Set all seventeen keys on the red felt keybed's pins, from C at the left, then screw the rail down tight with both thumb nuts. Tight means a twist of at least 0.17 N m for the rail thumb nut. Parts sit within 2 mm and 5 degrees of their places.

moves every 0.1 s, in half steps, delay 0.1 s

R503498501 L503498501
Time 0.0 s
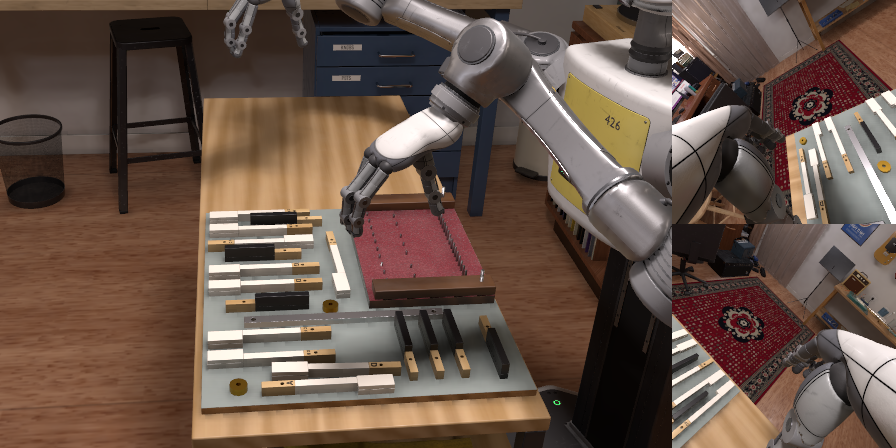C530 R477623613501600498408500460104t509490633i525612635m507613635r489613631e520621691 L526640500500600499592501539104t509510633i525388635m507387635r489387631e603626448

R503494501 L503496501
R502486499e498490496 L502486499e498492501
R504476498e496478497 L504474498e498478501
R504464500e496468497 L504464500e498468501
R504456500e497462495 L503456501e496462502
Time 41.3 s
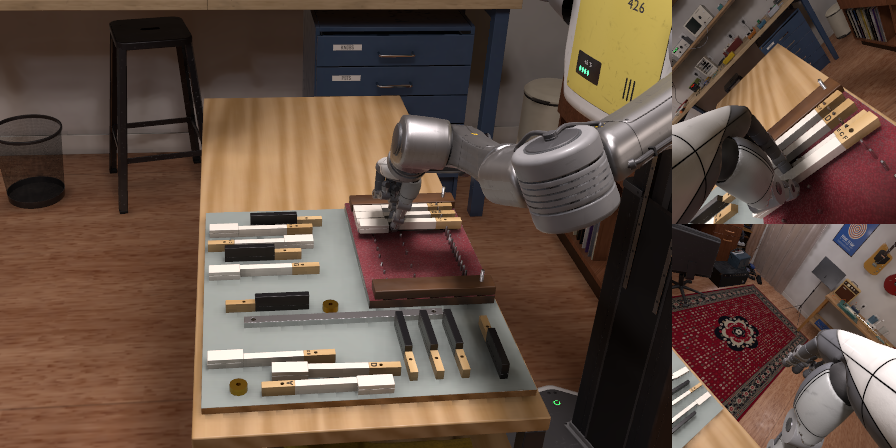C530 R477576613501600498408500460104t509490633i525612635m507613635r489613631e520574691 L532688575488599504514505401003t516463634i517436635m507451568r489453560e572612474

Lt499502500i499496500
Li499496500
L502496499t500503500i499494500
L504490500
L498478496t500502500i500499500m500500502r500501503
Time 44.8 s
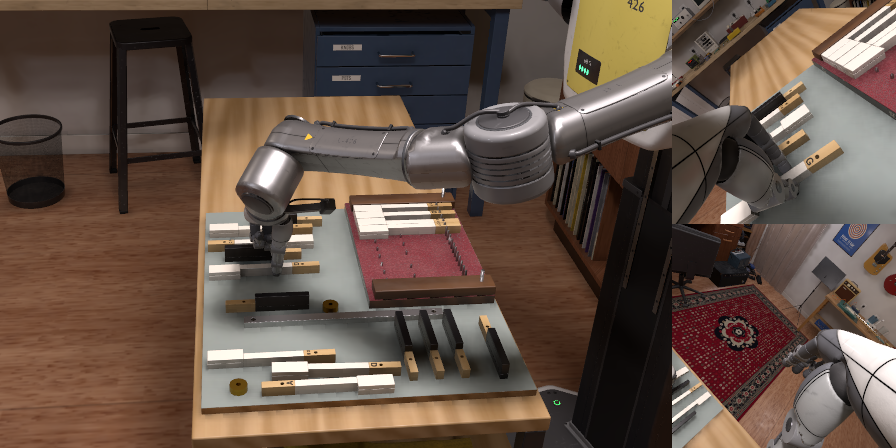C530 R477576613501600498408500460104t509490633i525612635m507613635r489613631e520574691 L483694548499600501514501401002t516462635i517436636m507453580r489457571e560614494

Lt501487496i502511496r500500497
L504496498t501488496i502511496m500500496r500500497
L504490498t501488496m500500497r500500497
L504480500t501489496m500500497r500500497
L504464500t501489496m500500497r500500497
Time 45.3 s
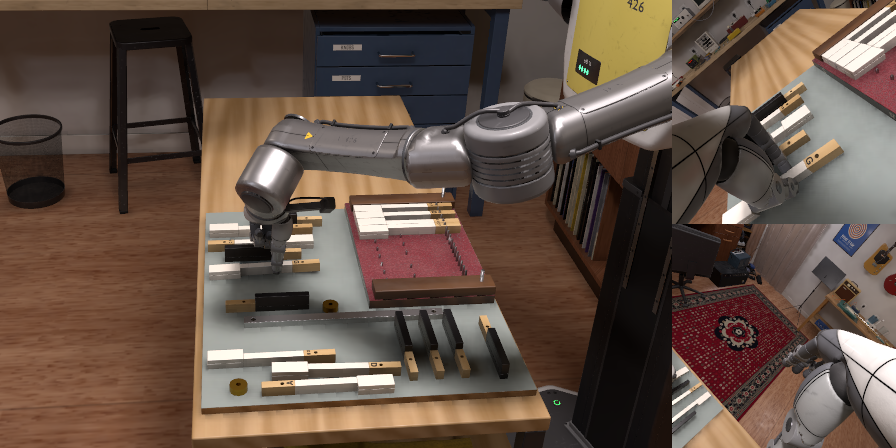C530 R477576613501600498408500460104t509490633i525612635m507613635r489613631e520574691 L483693547499600501514501401000t517460634i517437635m507452576r489457567e560614494

L507446501t501489496m500500497r500500497e496466491
L528434507t501489496m500500497r500499497e507452468
L554436517t501489496m500500497r500499497e519452451
L582460528501500502500t501489496m500500497r500499497e527460445
L600486535t501489497i502511496m500500497r500499498e531466448
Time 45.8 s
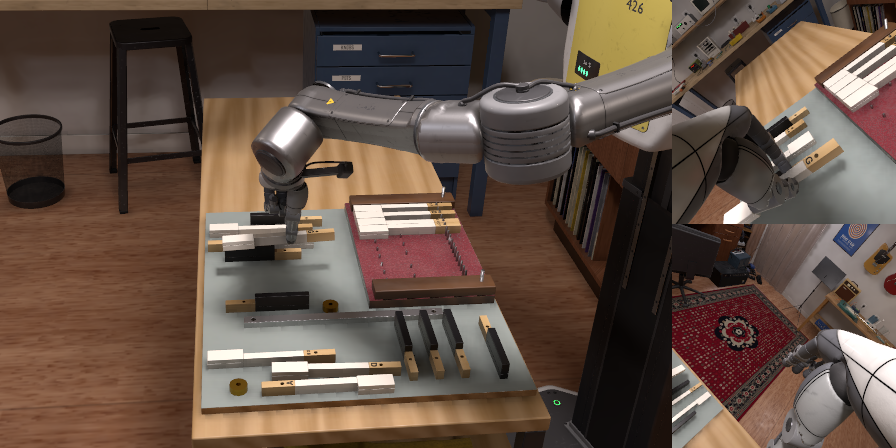C530 R477576613501600498408500460104t509490633i525612635m507613635r489613631e520574691 L491679550498600500514500401000t517460633i517437635m507452571r489456563e562603486

L611498539503500501500t501489497m500500497e528474456
L612500541t501489497m500499498r500498499e523474465
L610500542503500501500t501488496e519470474
L609502540503498501500t501489496
L611500539
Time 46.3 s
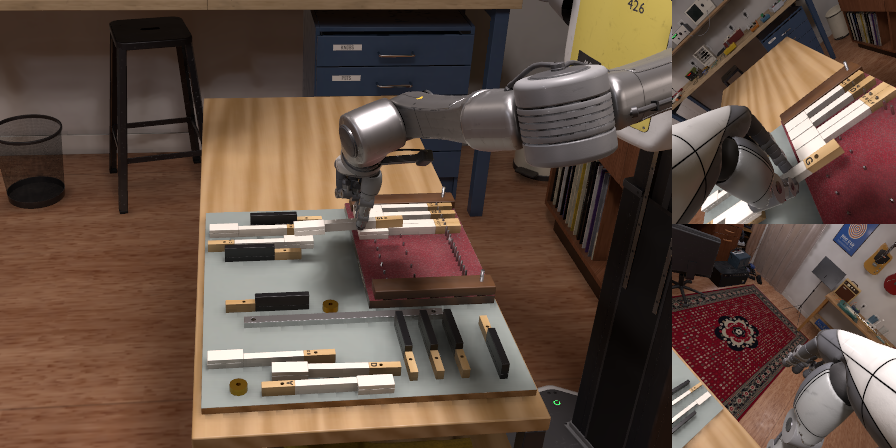C530 R477575613501600498408500460104t509490633i525612635m507613635r489613631e520574691 L519679561496600501515502401000t517460634i518437635m507451568r489453560e569593474

L610500537
L595502533503500501500
L575506529
L548514517
L523520507
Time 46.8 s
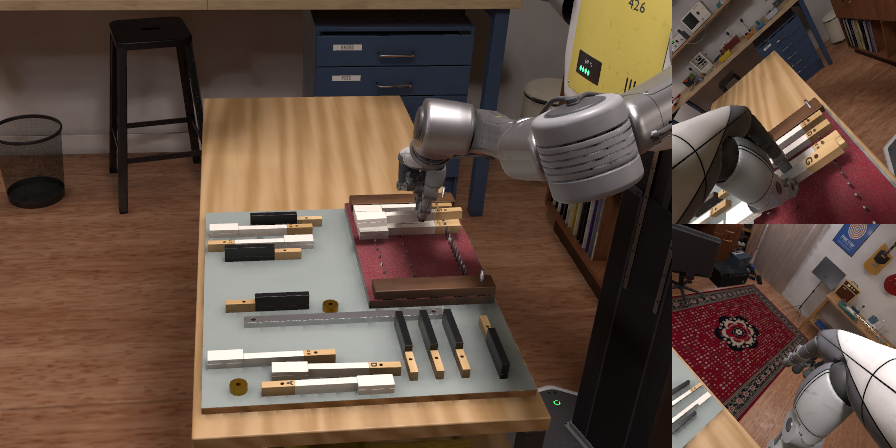C530 R477575613501600498408500460104t509490633i525612635m507613635r489613631e520574691 L544680570495600502515503401000t517460634i518437635m507451568r489453560e575599468

L508516503
L503504501502500499500
hold
hold
L505506496501498506500
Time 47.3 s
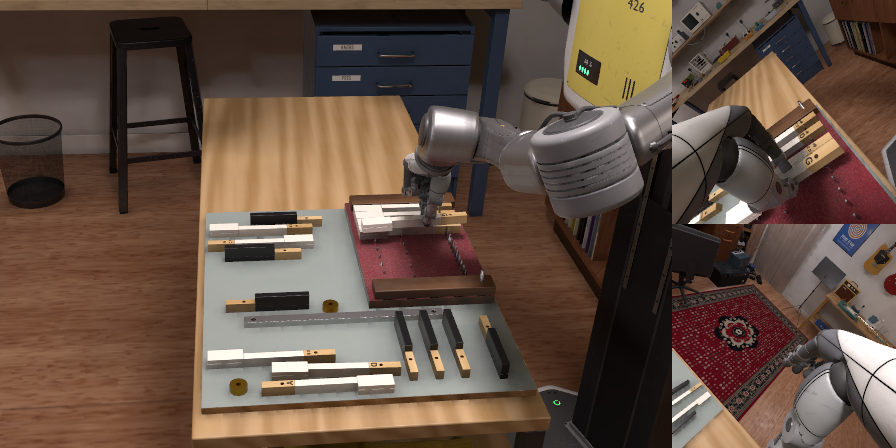C530 R477576613501600498408500460104t509490633i525612635m507613635r489613631e520574691 L545683571496600503515503401000t517460634i518437635m507451568r489453560e576604468

L504514494503496512500
L502514495502496510500
L503510496
L504510498500500500500
L503512501
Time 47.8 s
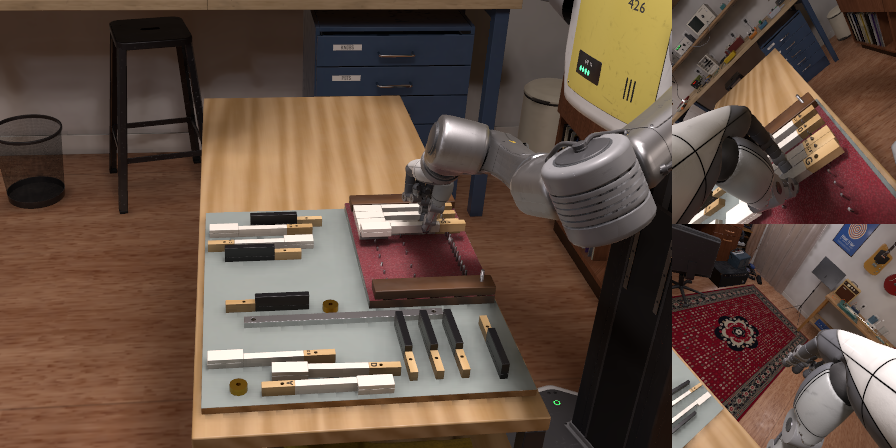C530 R477575613501600498408500460104t509490633i525612635m507613635r489613631e520574691 L545686570490599504517505402000t517460634i518437635m507451568r489453560e579611466

L503512501500502500500
L503510501500504500500
L503508501501502497500
L502508499
hold
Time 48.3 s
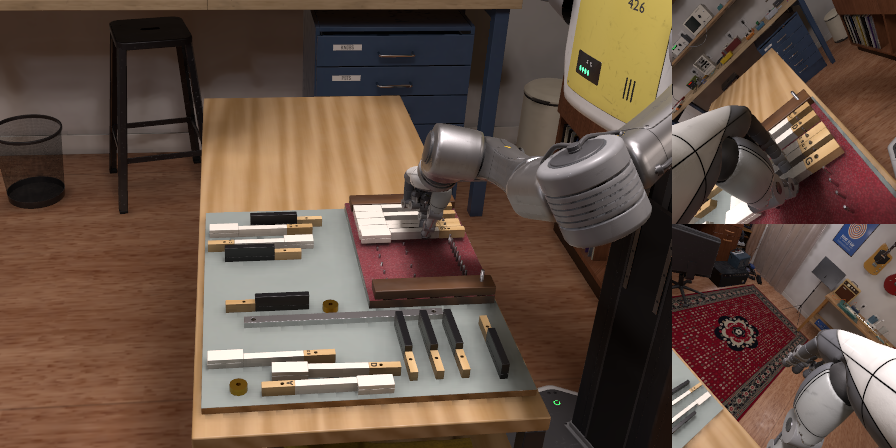C530 R477576613501600498408500460104t509490633i525612635m507613635r489613631e520574691 L545689570492600504516505401000t517460634i518437635m507451568r489453560e579612467

L504500498500500500500
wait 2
Lt502492498i501508498
Lt500497499i500503499
Lt500501500i500499500
hold
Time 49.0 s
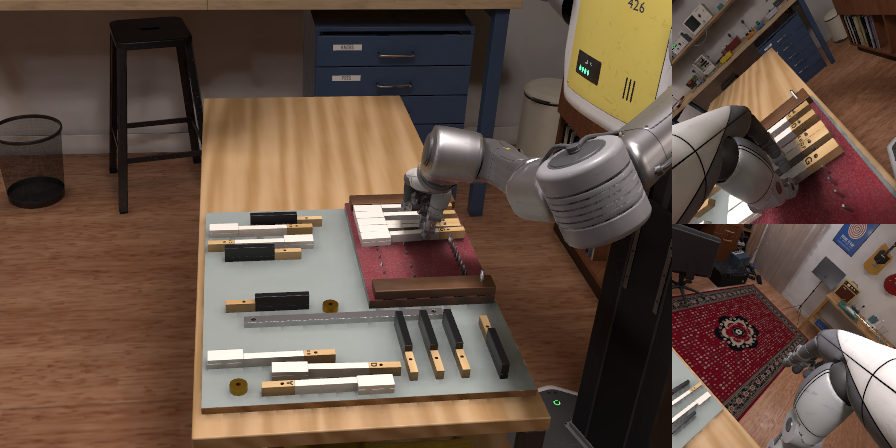C530 R477576613501600498408500460104t509490633i525612635m507613635r489613631e520574691 L545690570492600504516505401001t517461634i518436635m507451568r489453560e579612467

Lt500501500
Lt500501500i500499500
hold
L502494499t500502500i500498500
L502486499t500499500i500500499
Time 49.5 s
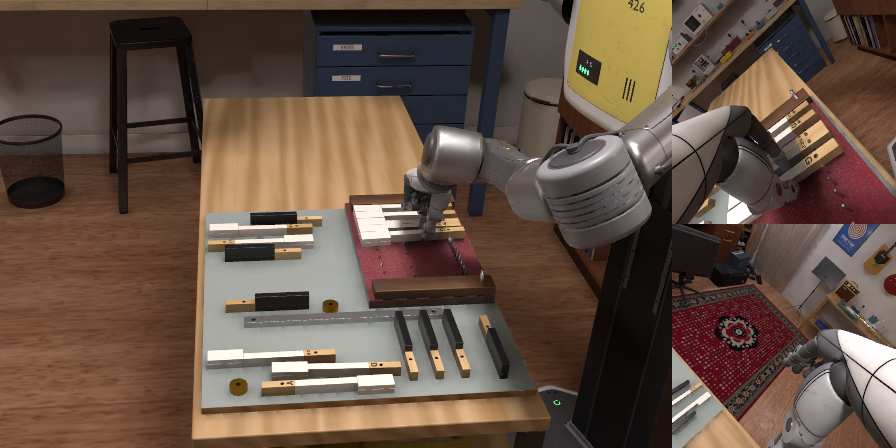C530 R477576613501600498408500460104t509490633i525612635m507613635r489613631e520574691 L545690570492600504516505401003t516463634i518435635m507451568r489453560e579612467

L501470493499500498500t500499500i500501500m500500501
L497458479t500501500i499501500m500499504r500502505
L483464449500502496500i499500501m500502507r500503507
L468478413501502493500m500504506r500503507
L457488394501500493500m500501506r500501506
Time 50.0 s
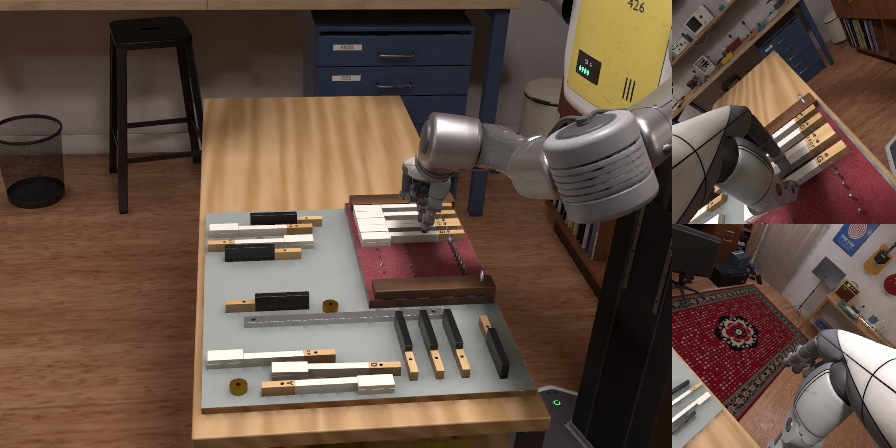C530 R477576614501600498408500460104t509490633i525612635m507613635r489613631e520574691 L543682565494600504515505401005t516463634i517434635m507451572r489455565e579601464

L455494389498498492500m500500505e515428489
L453498390498500492500t500501501r500500503
L457498392500502491500
L458498391500502491500m500500501
L458498391498502492500
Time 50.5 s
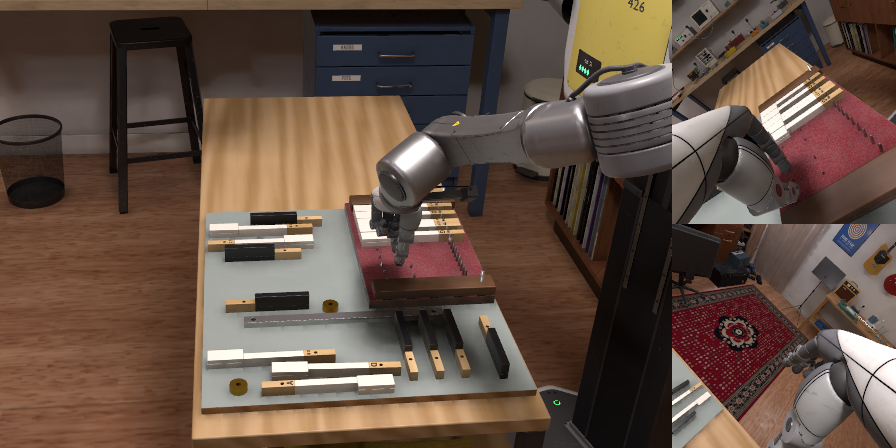C530 R477576614501600498408500460104t509490633i525612635m507613635r489613631e520574691 L530681536501600505515504401005t516465635i517434636m507453579r489457571e586588458

L456498390498500490500e506526495
L455498389498500490500e494522505
L455498389498502492500e485524511
L456500390498502492500
L458502391498500492500
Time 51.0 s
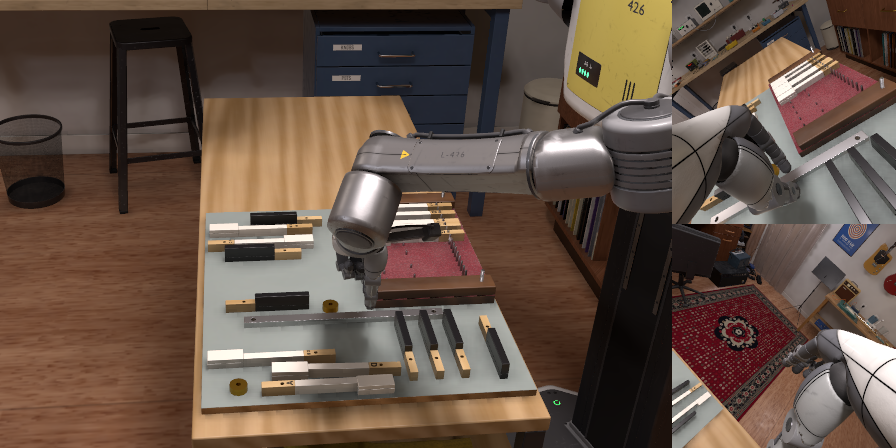C530 R477576613501600498408500460104t509490633i525612635m507613635r489613631e520574691 L518680506508600504514503401005t516465635i517434636m507453580r489457571e589595456

L462506394498500492500
L464510404497502493500
L471516423497502493500
L486522456
L499526483
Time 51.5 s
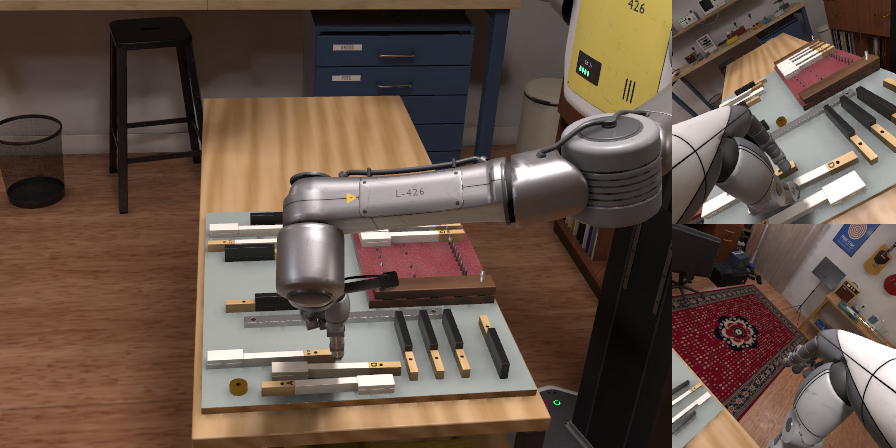C530 R477576613501600498408500460104t509490633i525612635m507613635r489613631e520574691 L507682480515599505514502401005t516465635i517434636m507453580r489457571e579603464

L504518494
Le485502516
hold
L503498501
hold
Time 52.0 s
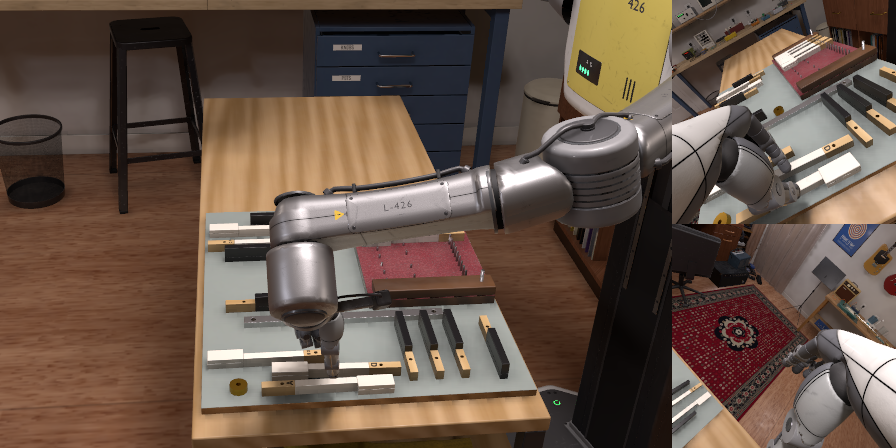C530 R477575613501600498408500460104t509490633i525612635m507613635r489613631e520574692 L507686477516599503514501401005t516465635i517434636m507453580r489457571e577605467

hold
hold
L505498502
hold
hold
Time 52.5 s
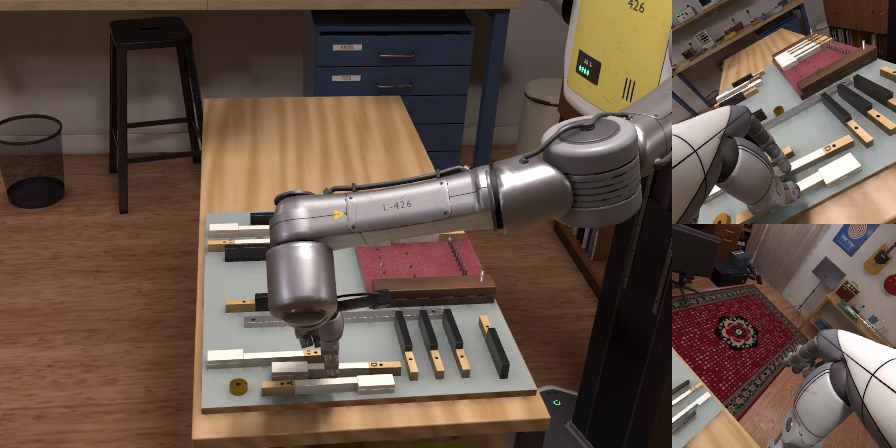C530 R477576613501600498408500460104t509490633i525612635m507613635r489613631e520574692 L507686478516599503514501401005t516465635i517434636m507453580r489457571e577605467

hold
L503510501
L500524500
L500530500
L503528501
L505520502500500500500
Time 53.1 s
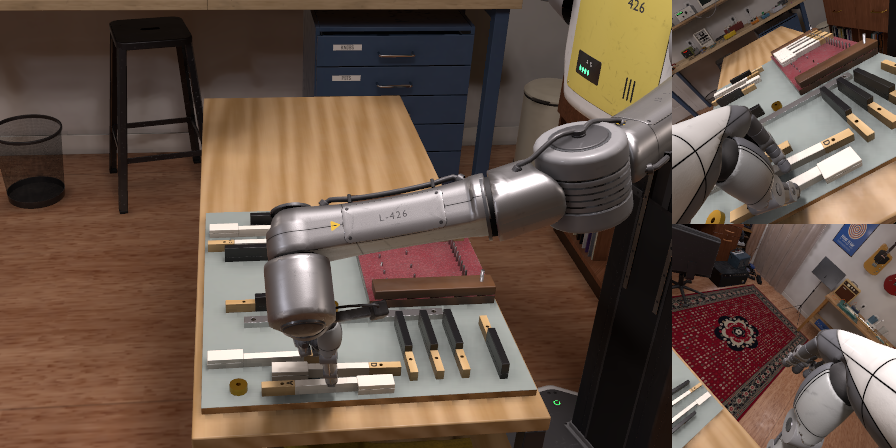C530 R477576613501600498408500460104t509490633i525612635m507613635r489613631e520574692 L506691478516599503514501401005t516465635i517434636m507453580r489457571e575609469

L504512500t501497500i500502500
L504506500t501493500i500505500
Li500505500
Lt500499500
Lt501494498i501505498r500500499
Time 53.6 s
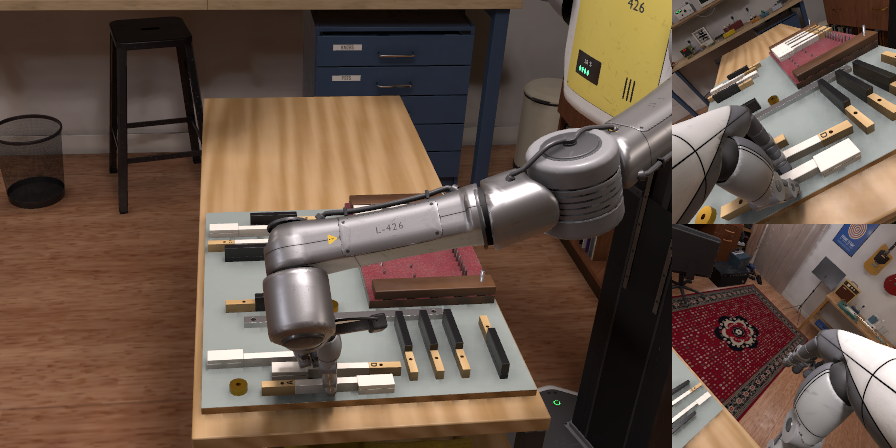C530 R477575613501600498408500460104t509490633i525612635m507613635r489613631e520574692 L506694478516599504514501401001t516462635i517437636m507453580r489457571e574612471

Lt501489496i502510496m500500497r500500497
L504496500t501485495i502513495
L504490500t501486495m500500496r500500497
L504480500t501486495i502513495m500500497r500500497
L504460500t501486495m500500497r500500497
L506444504500504500500t501486496m500500497r500500497
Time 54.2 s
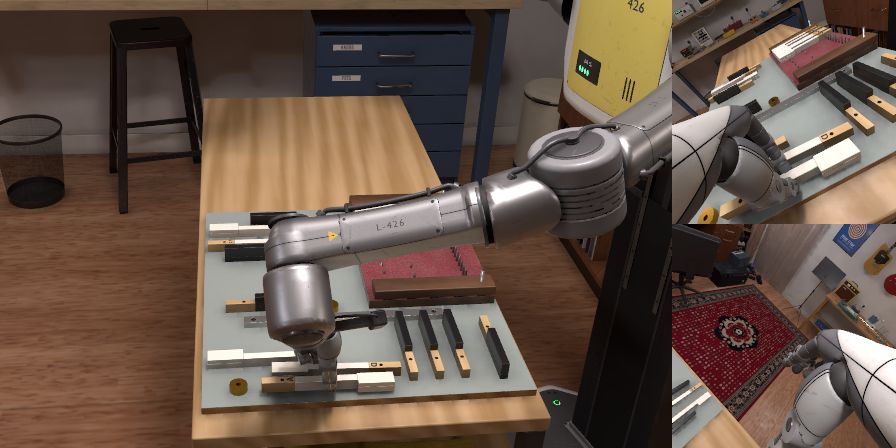C530 R477576613501600498408500460104t509490633i525612635m507613635r489613631e520574692 L506693478516599503514501401000t517461634i517437635m507453576r489457567e575610470

L509438520500518500500t501486496m500500497r500499497e494462501
L515440537500536500500t501486496m500500497r500499497
L523462553499552498500t501486496m500500497r500499497
L527484562501562497500t501486496m500500497
L528496569501566497500t501486495m500500497r500499498e465500543
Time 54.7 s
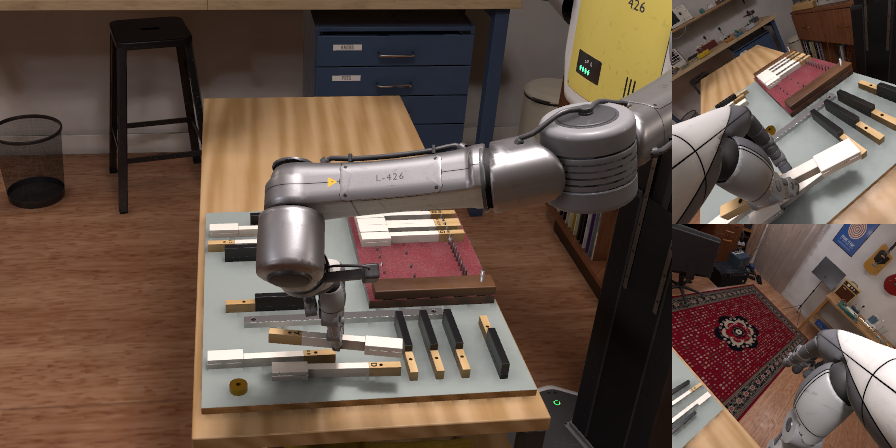C530 R477575613501600498408500460104t509490633i525612635m507613635r489613631e520574692 L509679484516599499489500401000t517461635i517438635m507453571r489456562e575601468

L527500567499566498500t501486495m500499498e463498544
L529500566499568498500t501486495m500499498r500498499e467504542
L530498563499566498500t501487496e467500542
L530498563499566498500t501487496
L529498566499566498500t501486496
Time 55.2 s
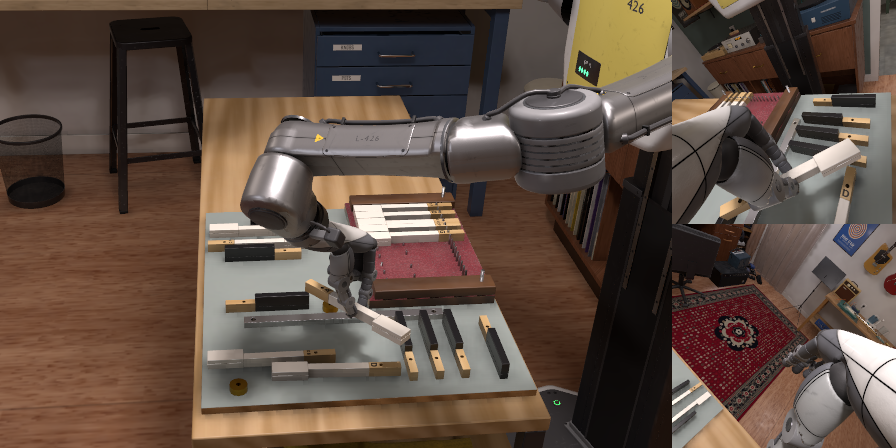C530 R477576613501600498408500460104t509490633i525612635m507613635r489613631e520574691 L514679502513598489433500426000t517461635i517437635m507452568r489454560e568600476

L530498565499566498500t501486496
L531498563500566500500t501486495e477498535
L533498562500566500500t501486495i502513496e474496539
L530496561499564498500t501486495e471480547
L531498563499564498500t501486496e468470555
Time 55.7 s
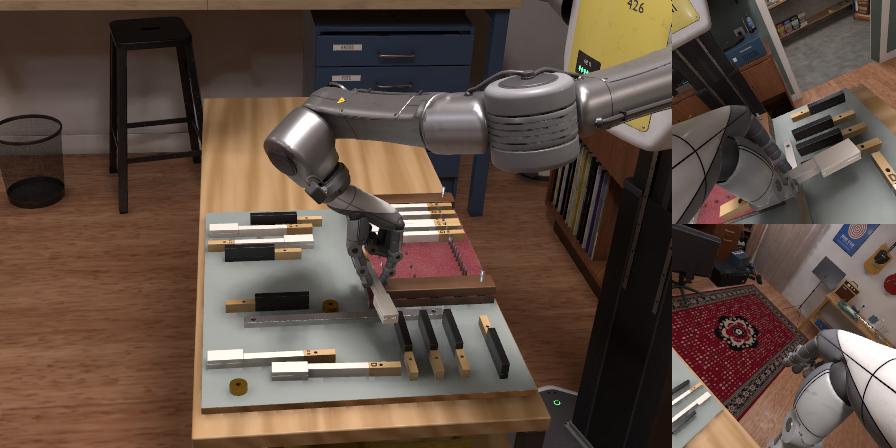C530 R477576613501600498408500460104t509490633i525612635m507613635r489613631e520574691 L520679520504598482402500480000t517461635i517437635m507452568r489453560e562599485

L531498563500566500500t501487496i503514495e475478547
L531498563500566500500t501487496e475476551
Re498502496 L530500559499564498500t500487495i502514495e474468558
L530500559499564498500t501487495e478476557
L528498560500564500500t501487495e482490550
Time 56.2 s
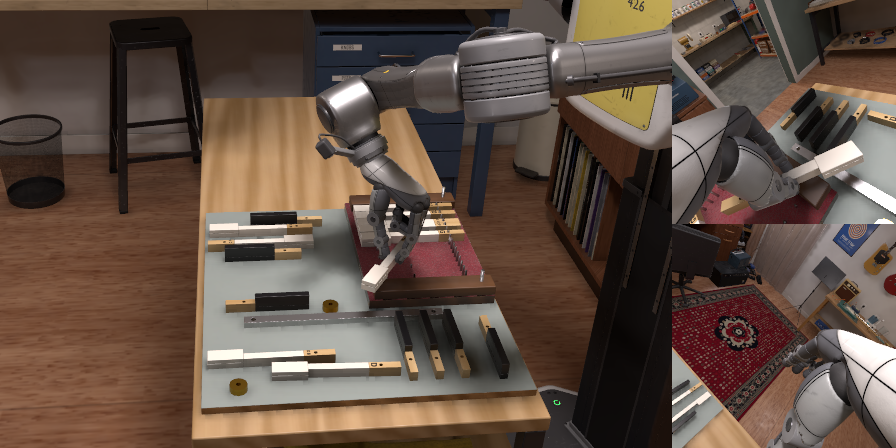C530 R477576613501600498408500460104t509490633i525612635m507613635r489613631e520574691 L527679538493598483409501541000t517461635i518437636m507452567r489453560e555590498

L527498558500566500500t501486495e484496547
L529500557500564500500t501486496e486498546
L529500557500564500500t501486496e488494545
L529500557502562499500t501486496
L524504553502558499500t501486495
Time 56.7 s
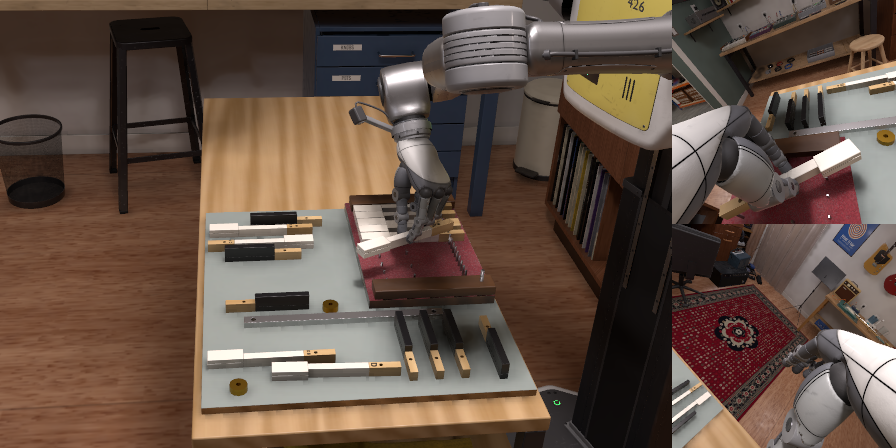C530 R477576613501600498408500460104t509490633i525612635m507613635r489613631e520574691 L535679555485598489449502586000t517461634i517437636m507452567r489453560e551587511

L521510541501548502500t501486495
L514516526501530502500t501486495
L508518512500512500500t500487496
L504514503500504500500t500487496
Lt500487496
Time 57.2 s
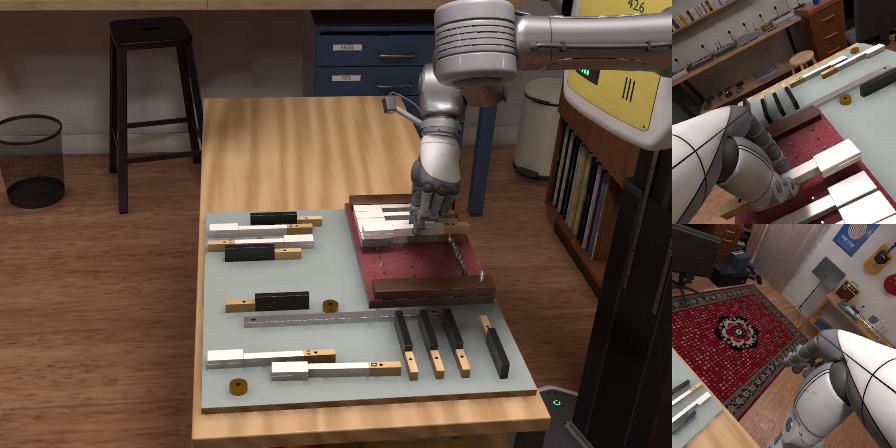C530 R477575613501600498408500460104t509490633i525612635m507613635r489613631e520574691 L539683566482598496484501599000t517461634i517437636m507452567r489453560e549589519

Lt501486495
Lt500486495
Lt500486495
L504498498t500487496
L503498496t500487496
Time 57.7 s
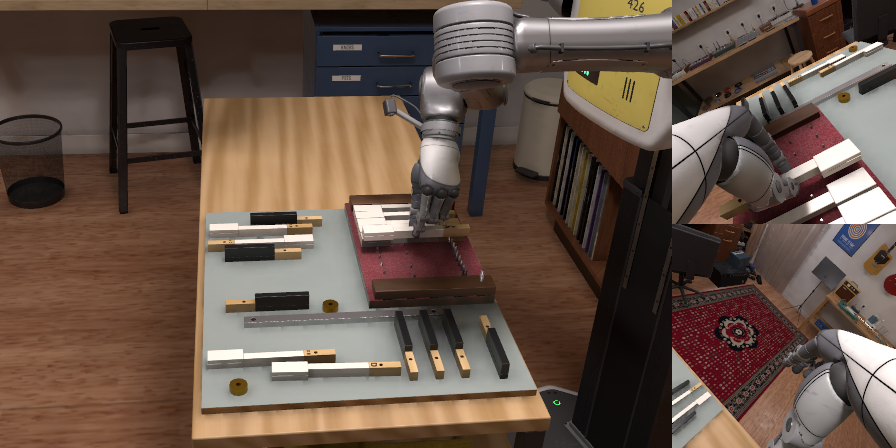C530 R477576613501600498408500460104t509490633i525612635m507613635r489613631e520574691 L539684566482598496484501599000t517461634i517437636m507452567r489453560e549589520

Lt500487496
Lt500486495
Lt500486495
Lt500486496
Lt500487496
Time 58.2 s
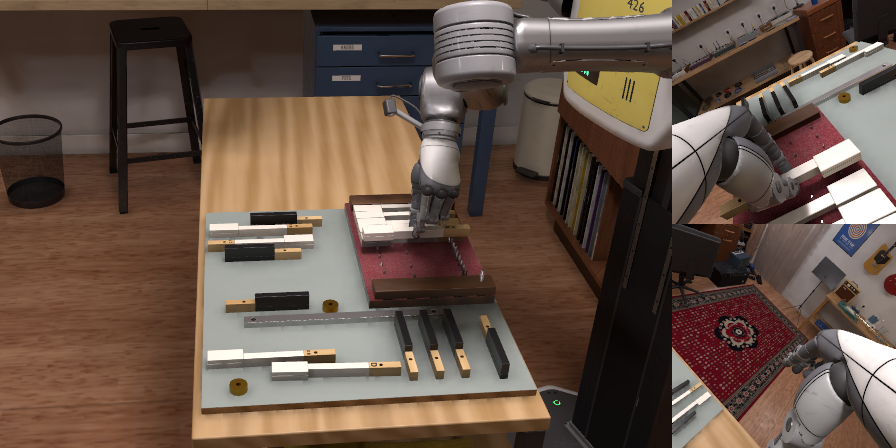C530 R477576613501600498408500460104t509490633i525612635m507613635r489613631e520574691 L539684566482598496484501599000t517461634i517437636m507452567r489453560e550589519

L503502501497500499500t500487496
L504506503491498500500t500486495
L505508502489498501500t500486495
L503506501t500486495
L502506499t500487496
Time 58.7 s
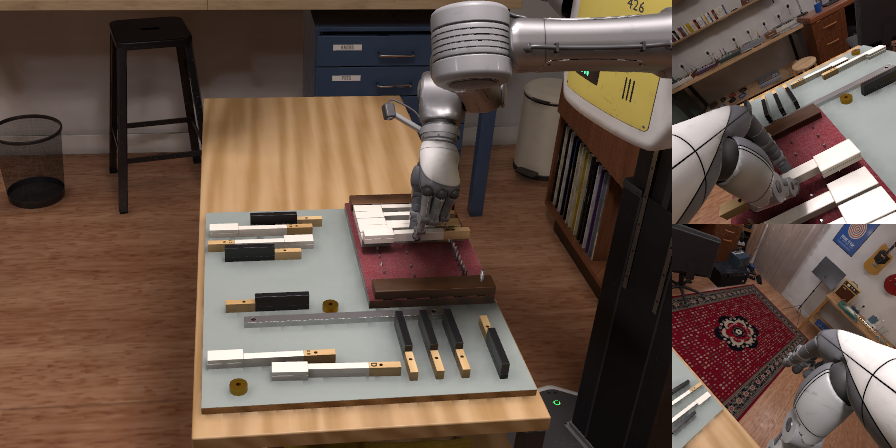C530 R477576614501600498408500460104t509490633i525612635m507613635r489613631e520574691 L539685566482598490483507598000t517461634i517437636m507452567r489453560e549591523

L504508498502500499500t500487496
L504510500t500487496
L503510501500504500500t500486496
L501510502499504498500t500486496
L502508499500502496500t500486496
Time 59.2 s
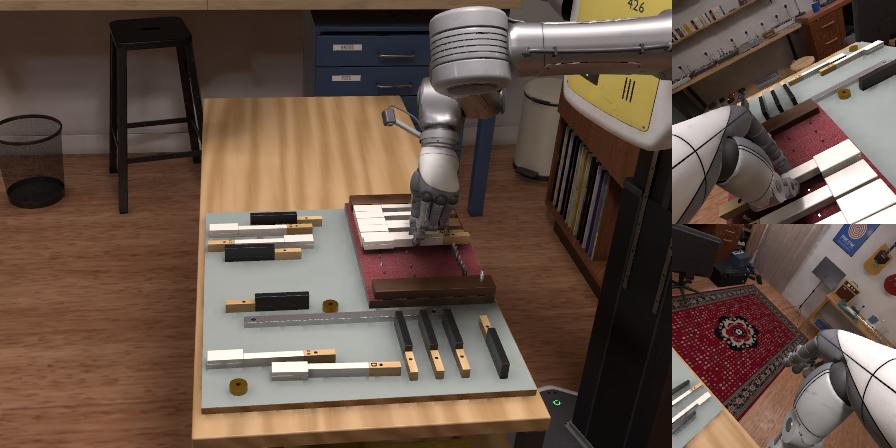C530 R477576613501600498408500460104t509490633i525612635m507613635r489613631e520574691 L539688566483598491485507599000t517461635i517438636m507452567r489453560e549593524

L502506499t500487495
L504502498501500497500t500487495
L504500498t500487495
Lt500487496
Lt500487496
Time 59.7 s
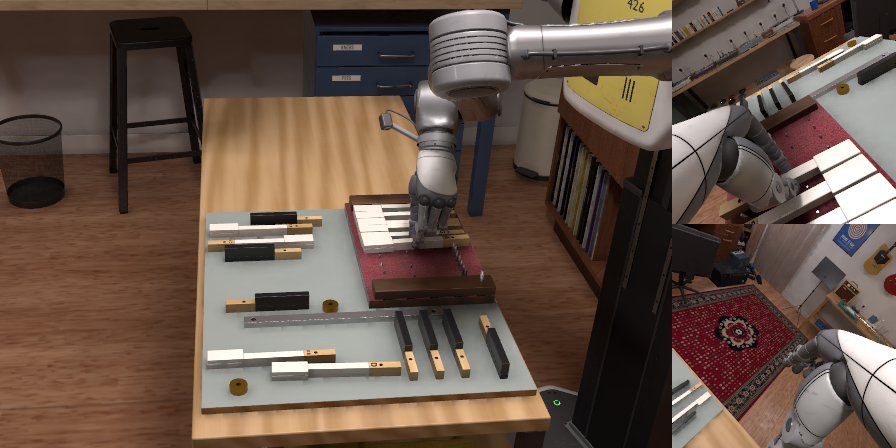C530 R477576613501600498408500460104t509490633i525612635m507613635r489613631e520574691 L539690566486599491486507599000t517461634i517438635m507452567r489453560e549594524

Lt500493498i501507498
Lt500500499i500500501
Lt500501500i500499500
hold
Lt500501500i500500499
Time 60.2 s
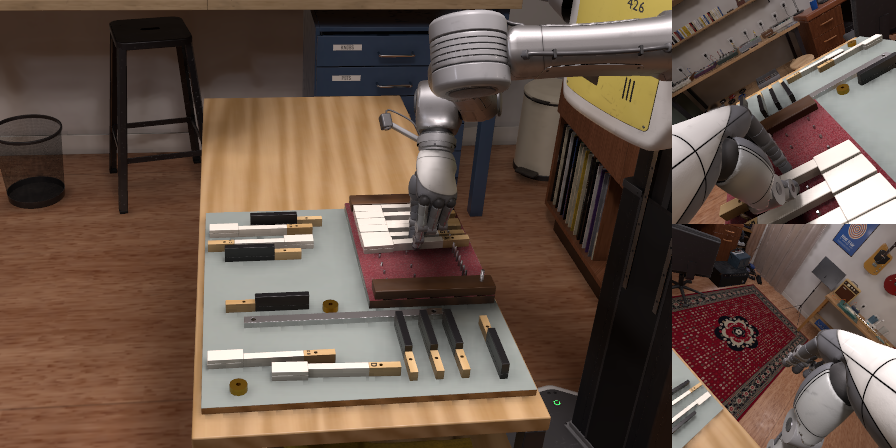C530 R477576613501600498408500460104t509490633i525612635m507613635r489613631e520574691 L539690566486599491486507599003t516463634i517436636m507452567r489453560e549594524

Lt500501500i500499500
Lt499504500i499496500
hold
Lt499504500
Lt499505500i500500499
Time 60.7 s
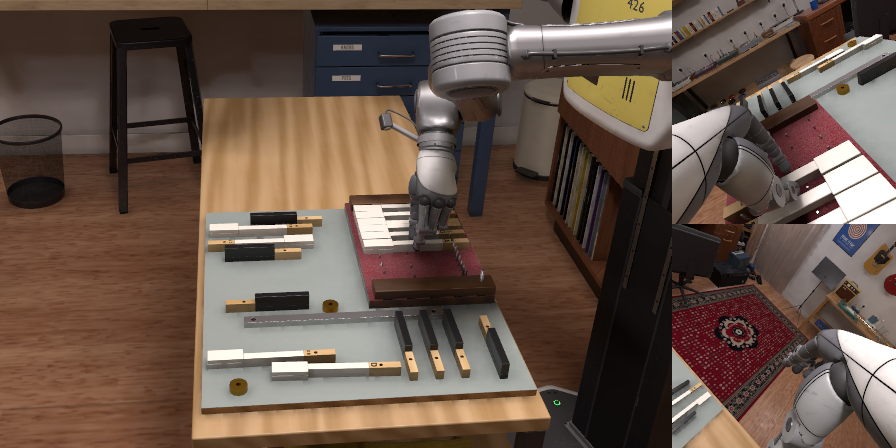C530 R477576613501600498408500460104t509490633i525612635m507613635r489613631e520574691 L539690566486599491486507599006t516464634i516432636m507452567r489453560e549594524

L502496499t499506500i500500499m500500502r500501502
L502490499t499507501i500499500m500501505r500501505
L501478497500496500500m499501508r500501506
L497462493500490500500t499506501m499500506r500501506
L484460481501474502500t500500501m500500503r500501505
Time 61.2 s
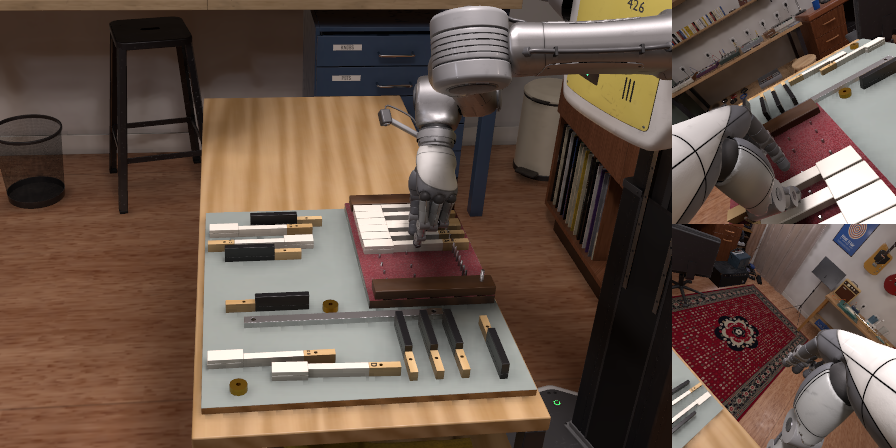C530 R477576613501600498408500460104t509490633i525612635m507613635r489613631e520574691 L539686566486599491483507598012t515470634i516431636m507453574r489455566e549592523

L471472461501452502500t501497500m500500502r500502504
L460484448502438499500m500500502r500501503
L457492445501434497500m500500502
Re499500498 L457496445501432497500m500500502e506494475
L459496444504430498500m500500502e502484486
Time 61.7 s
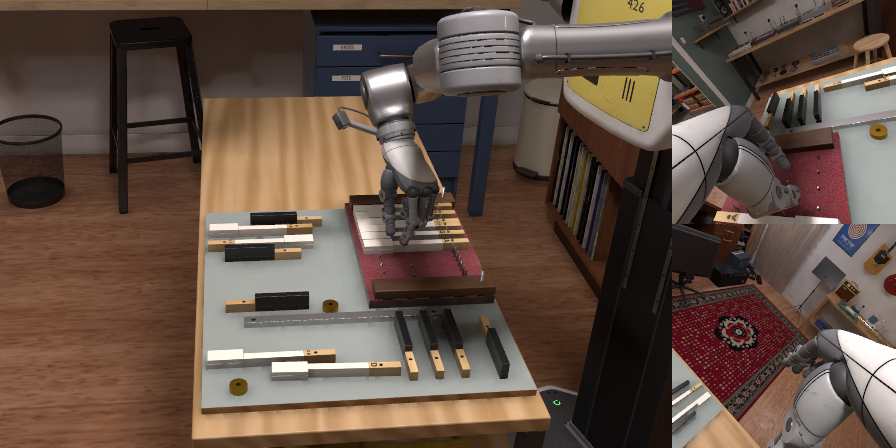C530 R477576613501600498408500460104t509490633i525612635m507613635r489613631e520574691 L529681554492599486438506578010t515468634i517431636m507453577r489456571e550590514

L457496445504432500500m500500502e505498478
L456496443504432500500m500500502e506518471
L458498442504432500500m500500502e508526470
L458498442505432502500e509524472
Re496508495 L458498442505432502500e509526476
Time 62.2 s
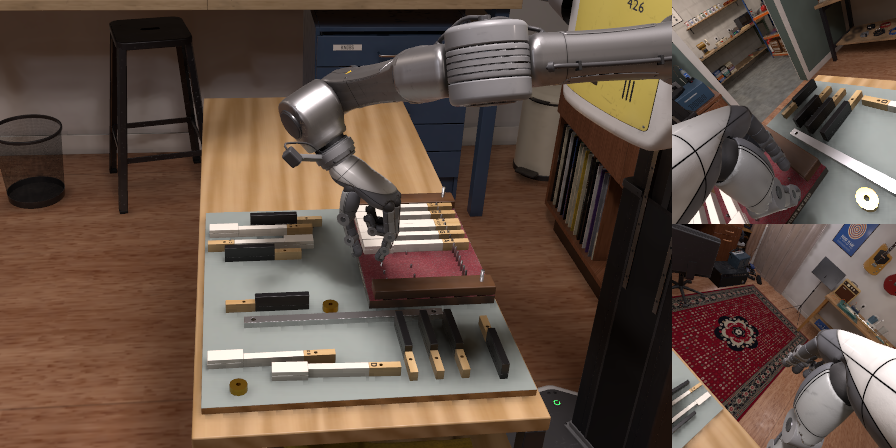C530 R477576613501600498408500460104t509490633i525612635m507613635r489613631e520573691 L516681538502599488403505524009t516468634i517431636m507453580r489456571e552590507

L458498442507432501500e510526478
L460500442508432503500e510526478
L460498442507432506500
L461498441507434506500
L461498439508434507500
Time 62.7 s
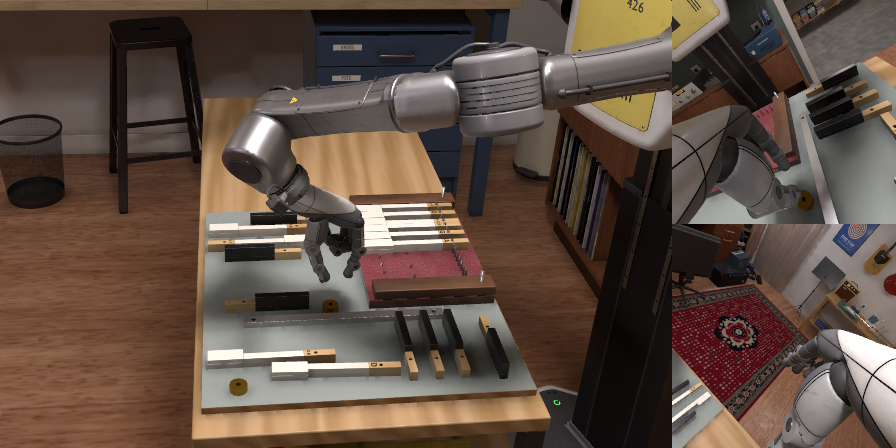C530 R477576613501600498408500460104t509490633i525612635m507613635r489613631e520574691 L504681521505600497409504460009t516468634i517431636m507453580r489456571e555596499

L462498438509432509500
L463498440507432510500
L464500442505432511500
L465500444506432513500
L465500444504432514500e525498455
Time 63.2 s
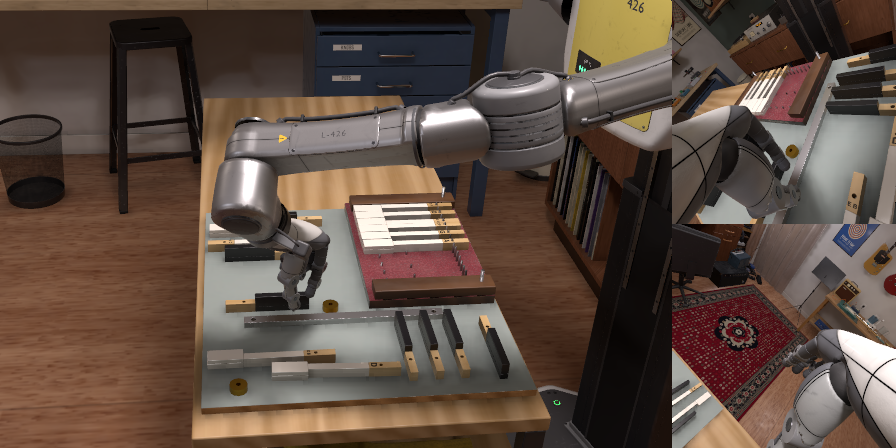C530 R477576613501600498408500460104t509490633i525612635m507613635r489613631e520574691 L493681505497600504451502413009t516468634i517431636m507453580r489456571e560601489

L464500446502434514500
L466502452500438515500
L472508458500444515500
L481516469501458513500
L491522485500478509500
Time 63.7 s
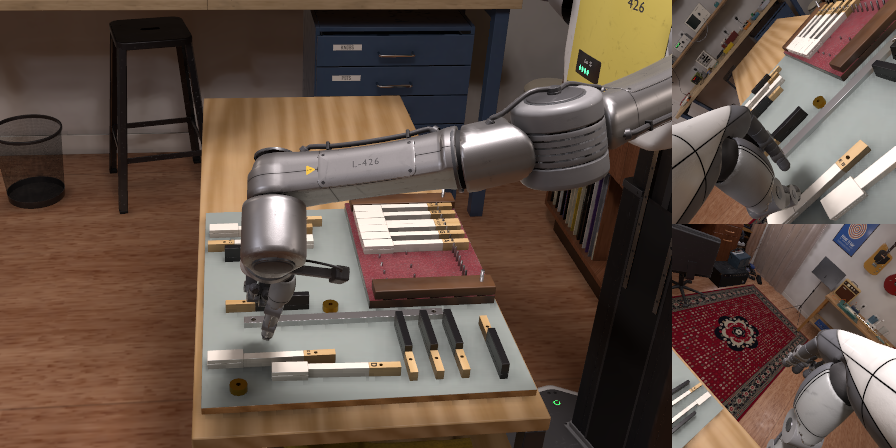C530 R477576613501600498408500460104t509490633i525612635m507613635r489613631e520574692 L484683491484599500507501400009t516468634i517431636m507453580r489456571e569599475

L498520496498492505500e498510505
L503510501499498503500
hold
hold
hold
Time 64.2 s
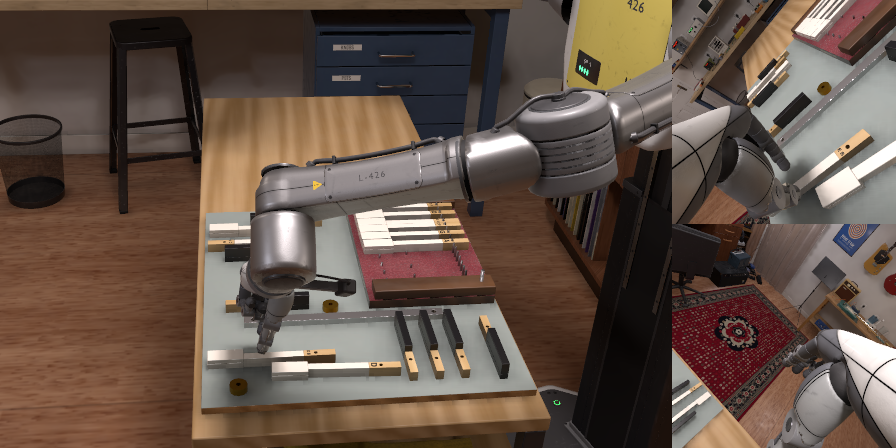C530 R477576613501600498408500460104t509490633i525612635m507613635r489613631e520574692 L483686490482598499514502401009t516468634i517431636m507453580r489456571e571600473

hold
L503498501
L504498503
hold
hold
hold
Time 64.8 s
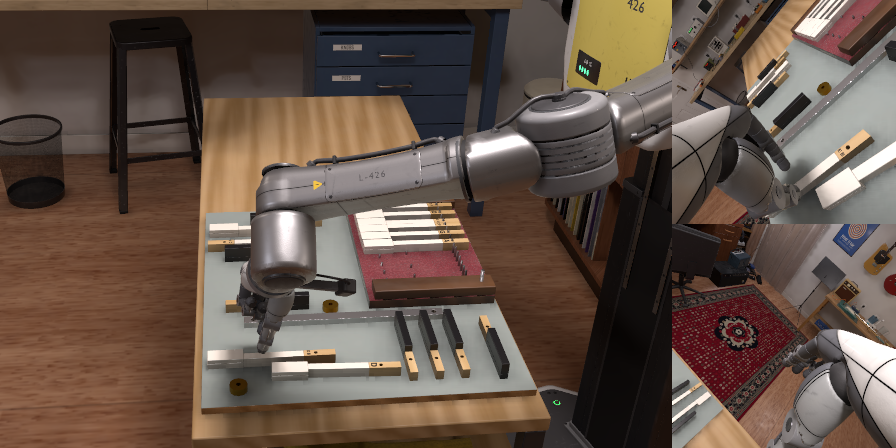C530 R477576613501600498408500460104t509490633i525612635m507613635r489613631e520574692 L483686490482598499514501401009t516468634i517431636m507453580r489456571e571600473

L504508503
L502522504
L502528504
L503526501
L504520500
L504514500t500498500i500502500
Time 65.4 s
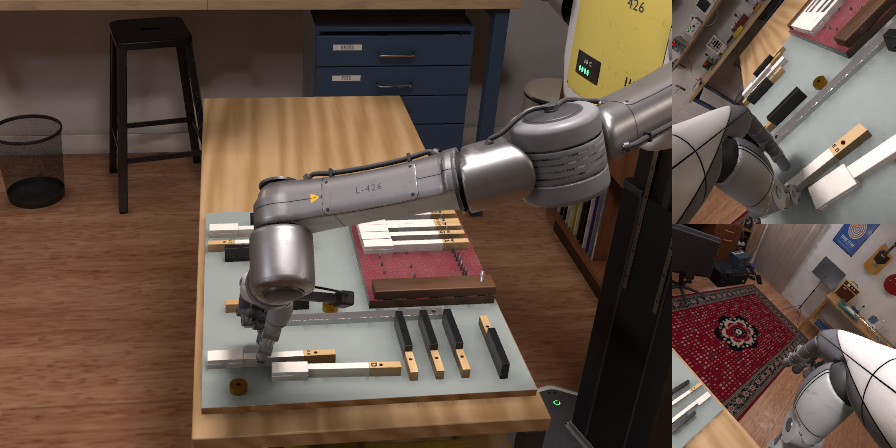C530 R477576613501600498408500460104t509490633i525612635m507613635r489613631e520574692 L482692490482598499514502401009t516468634i517431636m507453580r489456571e570605475

L504504498498500501500t501495500i501506500
Lt501495500
L504496500t501495500i501506500
Lt501495500i500506500
Lt500499499i500502499
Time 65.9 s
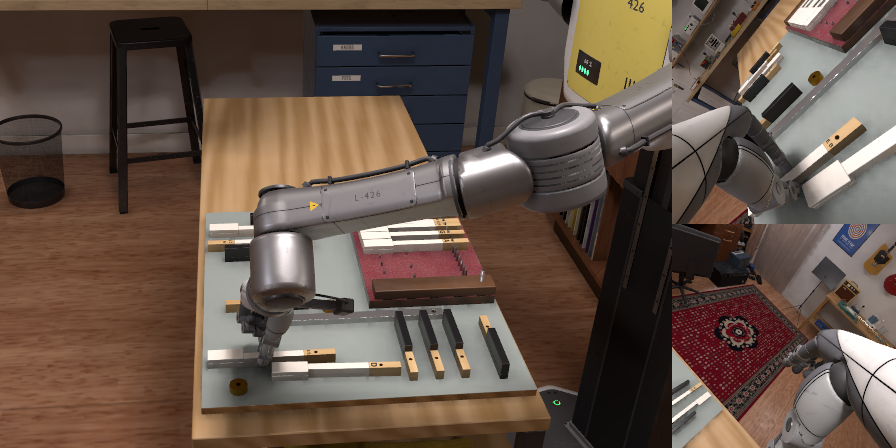C530 R477576613501600498408500460104t509490633i525612635m507613635r489613631e520574692 L483694490482598498514501401002t516463635i517436636m507453580r489456571e569606476

Lt501494498i501506498m500500499r500500499
Lt501489496i502510495m500500496r500500497
L504496500t501487496i502512496
L504490500t501487496i502512496m500500496r500500497
L504480500t501487496m500500497r500500497
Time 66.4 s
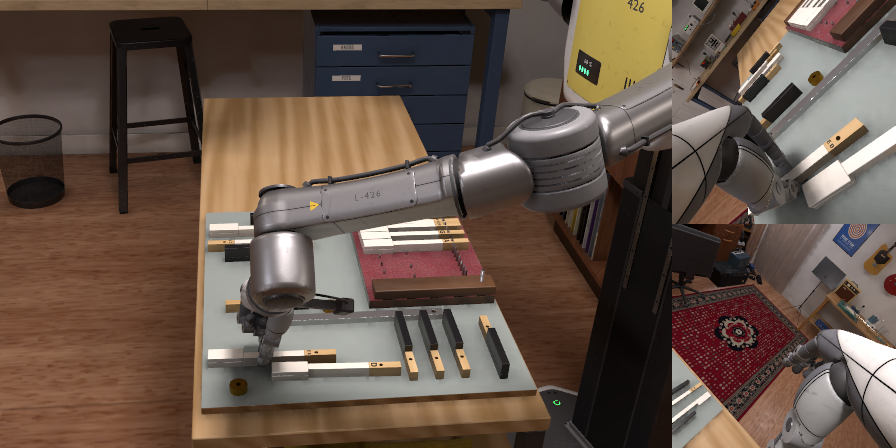C530 R477576613501600498408500460104t509490633i525612635m507613635r489613631e520574692 L483694490482598498514501401000t516462634i518438635m507453577r489456569e569606476

L504460500t501488496m500500497r500500497e496474500
L507442506t501488496m500500497r500500497
L526434528t501488496m500500497r500499497
L549442552t501488496m500500497r500499497
L567464573502500499500t501488496m500500497r500499497e530442466
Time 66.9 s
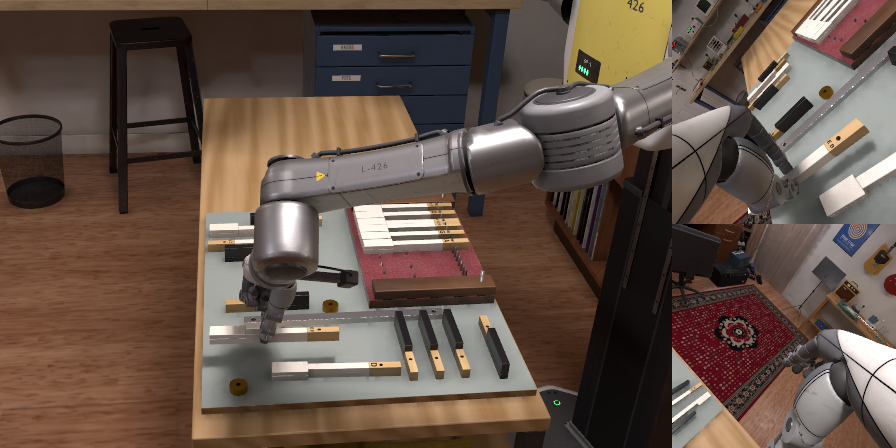C530 R477576613501600498408500460104t509490633i525612635m507613635r489613631e520574692 L485683493481598498514501401000t517461634i518438636m507453572r489456564e573596470

L578486587t501488496i501513495m500500497e525448477
L582498592504500500500t501488496m500499497r500499498e518452487
L581500594t501488496e510452498
L581500594t501488496r500498499e497448512
L581498594502500499500t501488496i502512496e485440529
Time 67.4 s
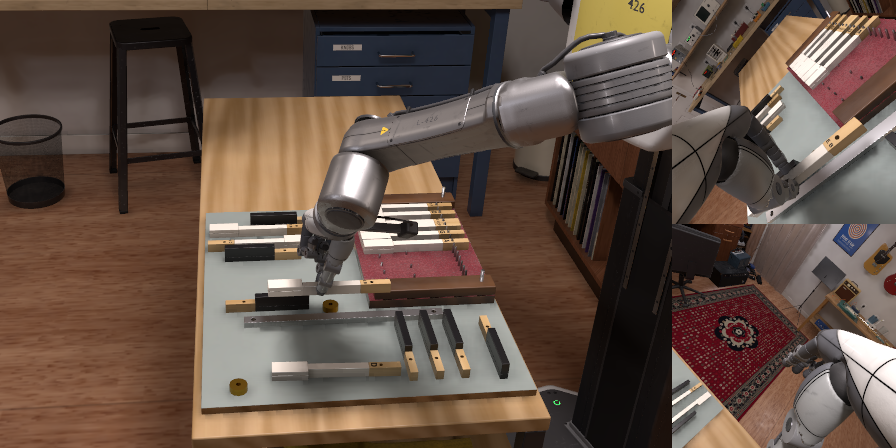C530 R477575613501600498408500460104t509490633i525612635m507613635r489613631e520574692 L504679516481598499514502401000t517462634i517438635m507452568r489454560e579579464

L582498596t501488496e471430551
L582496596503500501500t501488496e459424574
L583498594t501488496
L581500588502500499500t500488496
L572504579502500499500t500488496
